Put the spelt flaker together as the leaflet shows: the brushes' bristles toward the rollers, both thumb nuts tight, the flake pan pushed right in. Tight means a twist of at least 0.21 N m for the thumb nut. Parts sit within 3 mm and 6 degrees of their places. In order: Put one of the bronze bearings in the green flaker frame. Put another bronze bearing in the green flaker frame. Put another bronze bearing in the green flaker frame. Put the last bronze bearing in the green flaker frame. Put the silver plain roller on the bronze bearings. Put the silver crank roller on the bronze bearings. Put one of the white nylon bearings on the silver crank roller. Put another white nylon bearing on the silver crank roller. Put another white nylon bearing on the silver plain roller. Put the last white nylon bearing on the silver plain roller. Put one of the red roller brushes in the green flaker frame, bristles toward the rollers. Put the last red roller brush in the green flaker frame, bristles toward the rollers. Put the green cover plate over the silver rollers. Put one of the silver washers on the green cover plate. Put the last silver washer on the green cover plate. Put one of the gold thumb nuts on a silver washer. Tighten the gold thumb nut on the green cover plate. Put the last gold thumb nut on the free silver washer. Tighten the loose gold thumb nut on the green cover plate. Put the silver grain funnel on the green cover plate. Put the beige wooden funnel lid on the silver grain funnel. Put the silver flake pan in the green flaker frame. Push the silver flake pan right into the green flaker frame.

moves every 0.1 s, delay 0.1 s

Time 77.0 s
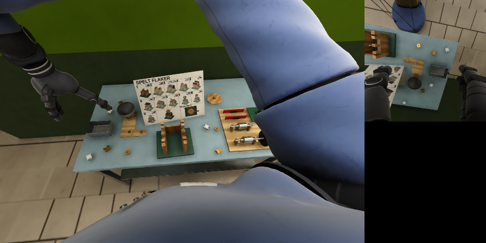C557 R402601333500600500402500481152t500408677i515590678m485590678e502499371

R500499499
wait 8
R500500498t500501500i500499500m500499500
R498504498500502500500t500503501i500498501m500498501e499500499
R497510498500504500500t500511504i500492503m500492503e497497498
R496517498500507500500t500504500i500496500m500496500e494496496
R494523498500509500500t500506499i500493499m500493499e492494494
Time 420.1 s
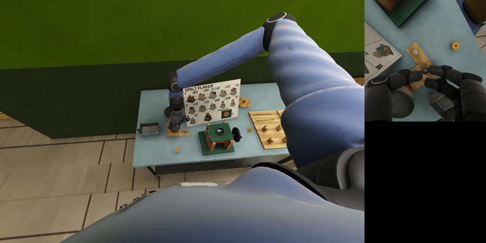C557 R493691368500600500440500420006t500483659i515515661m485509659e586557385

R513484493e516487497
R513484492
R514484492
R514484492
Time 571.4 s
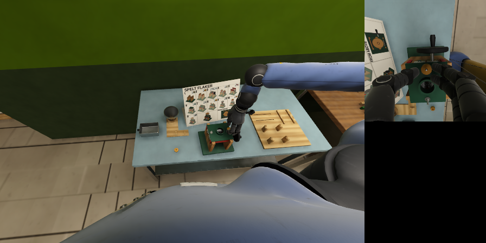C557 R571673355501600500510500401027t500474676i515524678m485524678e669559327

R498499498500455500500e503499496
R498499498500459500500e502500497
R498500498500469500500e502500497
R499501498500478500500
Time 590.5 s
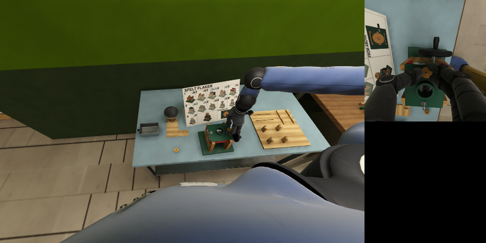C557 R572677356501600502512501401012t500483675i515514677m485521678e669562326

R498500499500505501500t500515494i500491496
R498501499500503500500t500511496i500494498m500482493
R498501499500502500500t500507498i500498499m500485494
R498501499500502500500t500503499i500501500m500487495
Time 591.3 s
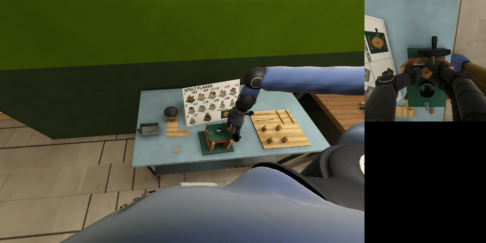C557 R572677356501600501504501400015t500481675i515515677m485522678e670562326

R498500499500502501500t500502500i500503501m500490497
Rt500503499i500502501
Rt500505498i500500501m500489496
Rt500506498i500498500m500488496
R499499499500500500500i500497499
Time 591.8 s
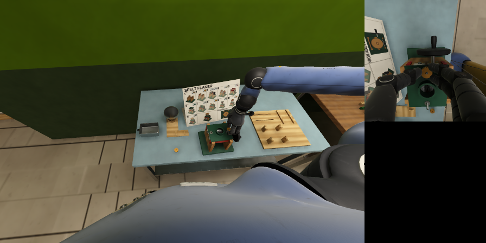C557 R572677355501600501503501400015t500481676i515516677m485522678e670562325

Rt500506498m500487496
R499499499
hold
R499499499
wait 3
Rt500507498m500488496
Rt500503499i500499500m500494498
Rt500499500i500501500m500501500
Rt500498500i500502500m500502500
Rt500497500i500503500m500502500
Rt500497500i500504500m500502500
Ri500503500m500502500
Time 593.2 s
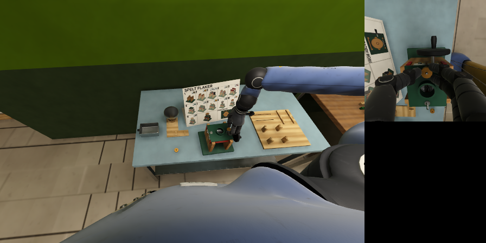C557 R572676355500600501503501400019t500479676i515517677m485524678e670562325

Ri500502500
Rt500499500i500503500
R499499498500495500500t500498501m500499500
R497501499500488500500i500503501
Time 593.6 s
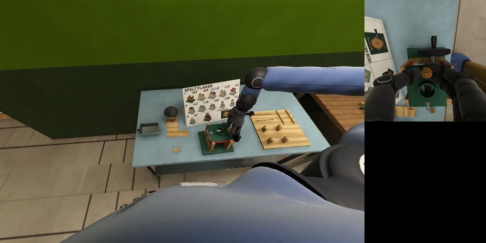C557 R572677355500600501503501400024t500477676i515521677m485525678e670562325

R497503499500483499500
R497502499500482499500t500499500
R498501499500481500500t500499500
R499499498500479500500
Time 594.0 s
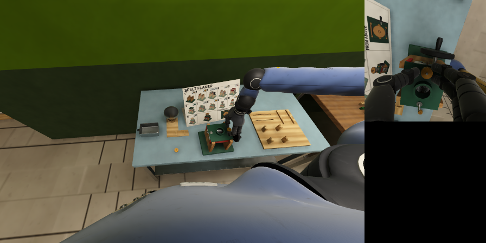C557 R572678355501600501528501404026t500475677i515524678m485524678e669563326

R499499498500480500500
R498499498500483500500
R498499498500489500500
hold
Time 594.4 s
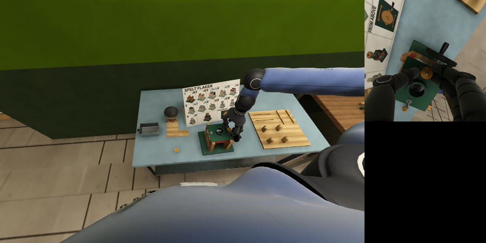C557 R571678355500600501553501415027t500475677i515524678m485524678e669564325

R499498499500499500500
hold
Rt500501500i500499500m500499500
Rt500505500i500495500m500495500
hold
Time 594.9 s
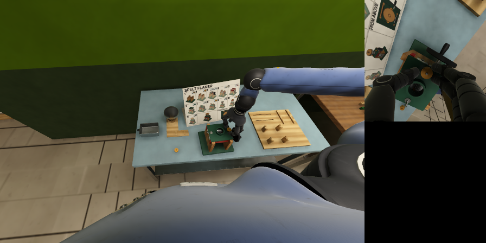C557 R571678355500600501555501416026t500475677i515523678m485524678e669564325

Rt500505500i500495500m500495500
Rt500501500i500494500m500500499
Rt500506498i500496498m500495498
Rt500514494i500490496m500488496
Rt500517493i500488495m500486496
hold
Rm500487496
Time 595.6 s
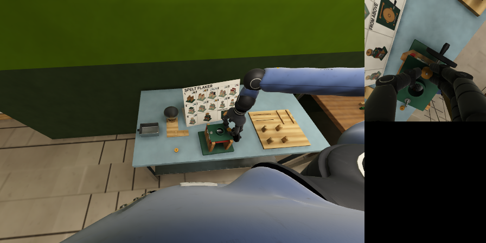C557 R571678355500600501555501416016t500481676i515518678m485520678e669564325

hold
Ri500488496
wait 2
R499498499500502500500
R499498499500505500500
R499498499500506500500
R499498499501506500500
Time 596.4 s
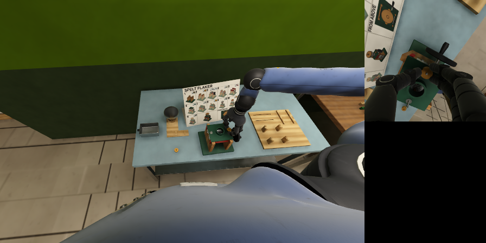C557 R571678355500600501551500414016t500481676i515518678m485520678e669564325

R499498499501506500500
R499498498500506500500t500517493i500487495m500485495
R499498499500506500500t500520492i500485494m500484494e501496499
R499498499500506500500t500522490i500484493m500482493
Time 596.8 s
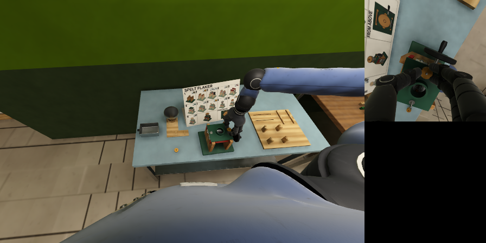C557 R572678355500600501543501410015t500481676i515517678m485520678e669564325

R499498499500506500500
R499498498500506500500
R499498498500506500500
R499498498501505500500
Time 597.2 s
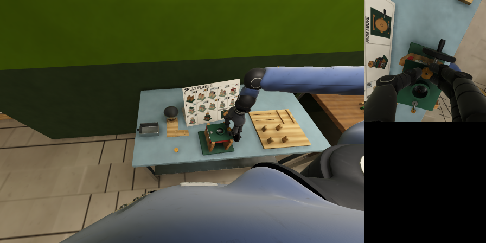C557 R572677355500600501535501406014t500481676i515516677m485520678e669562326

R498498498501503500500
hold
hold
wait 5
R498498499500503500500
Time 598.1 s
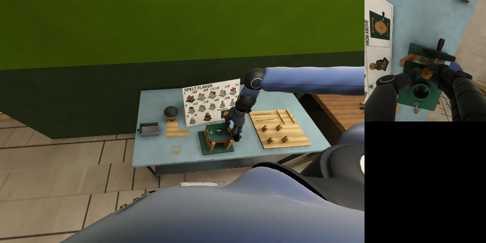C557 R572677355500600501532501405014t500481676i515516677m485520678e669562325

R498498499500505500500
R498498498500505500500
R498498498500505500500
R498498499500505500500i500487495m500481493
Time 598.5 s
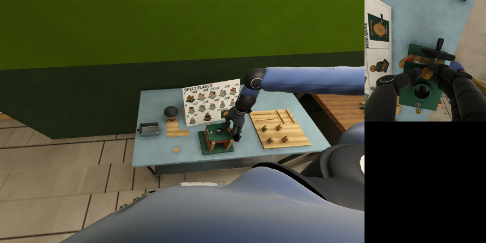C557 R572677355500600501527501404014t500482676i515516677m485520678e669562325

R498498499500505500500
R498498498500505500500
R498498498500505500500
R498497499501505500500
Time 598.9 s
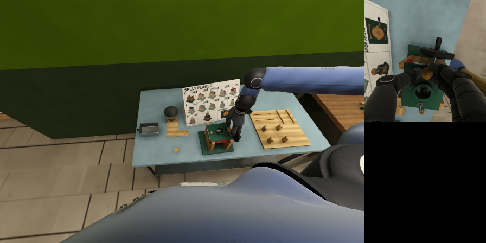C557 R572678355500600501521501402014t500482676i515515677m485521678e669562325

hold
R498498498500502500500m500479492
R497498499500502500500
R497498499500503500500
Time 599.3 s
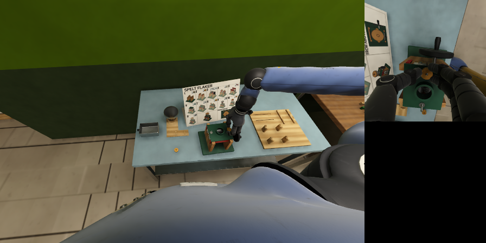C557 R572677355500600501517501402014t500482676i515515677m485521678e669563325

hold
R497498499500502500500
R497498499501503500500
hold
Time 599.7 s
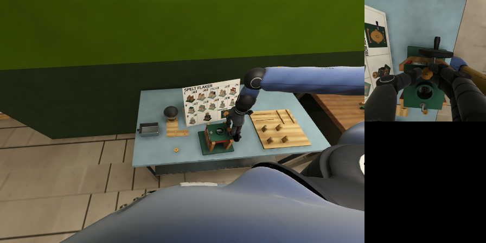C557 R572678355500600500515500401014t500482676i515515677m485521678e669563325

R498498498500502500500
R497498499500502500500
R497498499500503500500
hold
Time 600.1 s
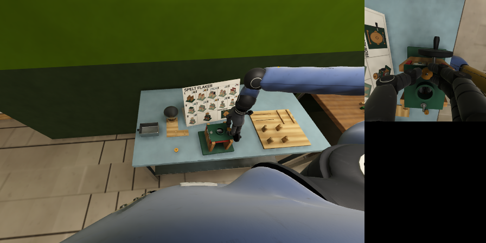C557 R572678355501600501513501401014t500482676i515515677m485521678e669563325

R497498498501503500500
hold
R497498499500502500500
R497498499500502500500
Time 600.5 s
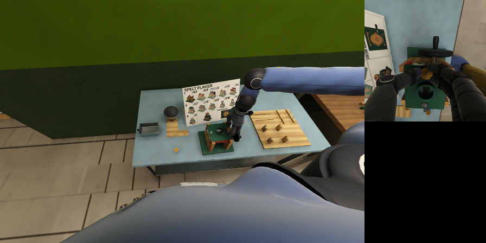C557 R572677355501600501510501401014t500482676i515515677m485521678e669563325

R497498499500503500500
hold
R498498499500503500500
hold
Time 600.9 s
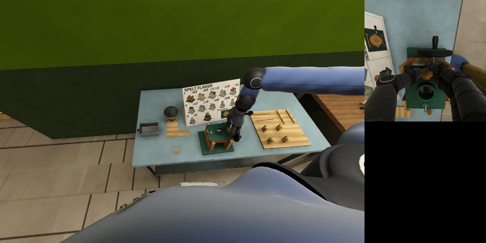C557 R572678355501600501508500400014t500482676i515515677m485521678e669563326

R497498498501502500500
R497498498501502500500
R498498499500503500500
R498498499500503500500i500489496m500479491
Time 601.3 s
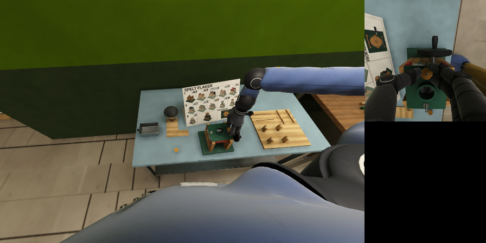C557 R572677355501600501506501400014t500482676i515515677m485521678e669563325

hold
R497498499500502500500
R497498499500503500500
hold
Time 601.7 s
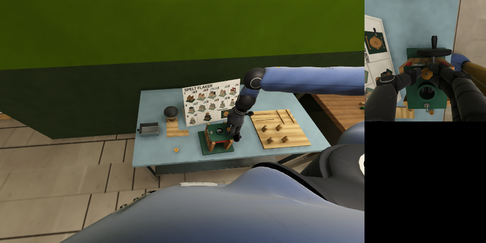C557 R572678355501600501504500400014t500482676i515515677m485521678e669563326

R499499499500499500500
hold
hold
hold
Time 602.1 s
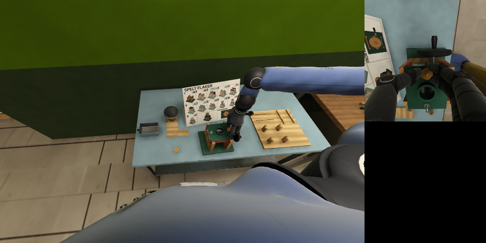C557 R572678355501600500505500400014t500482676i515515677m485521678e669563326

hold
Rt500512496i500494498m500488496
Rt500501500i500499500m500499500
Rt500499500i500501500m500501500
Rt500497500i500503500m500502500
Rt500497500i500504500m500503500
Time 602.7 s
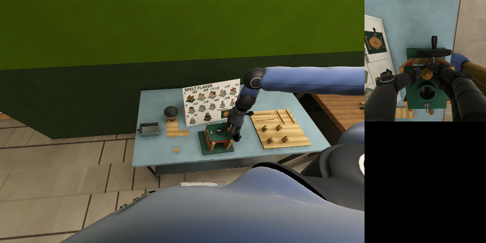C557 R572677356501600500504500400017t500480676i515516678m485523678e669563326

hold
Rt500498500i500503500m500502500
Rm500502500
hold
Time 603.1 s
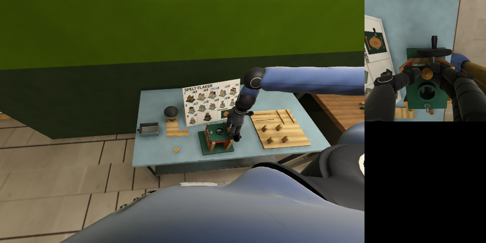C557 R572678356501600500504500400024t500477676i515520678m485525678e669563326

Rm500502500
R499497498
R499493498
R499492499m500498500
R499494499i500501500
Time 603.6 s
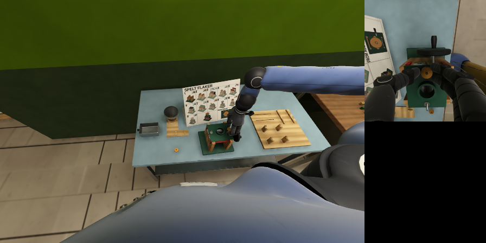C557 R572676355501600500504500400025t500477676i515521678m485527678e670563325

Ri500502500
Rt500499500
Rt500498500i500502500m500499500
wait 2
R500500498i500501500
